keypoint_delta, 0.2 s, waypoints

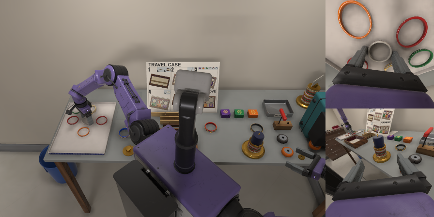R 576 981 641, -69 21 69, 71 0 71, 94. L -469 1080 988, 0 100 0, -68 0 73, 72. Base. Camera 1858, -2 71 70, 100 2 0

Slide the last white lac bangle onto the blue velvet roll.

R501499501499502498498501500 L500500499503499497497499504 B501500500
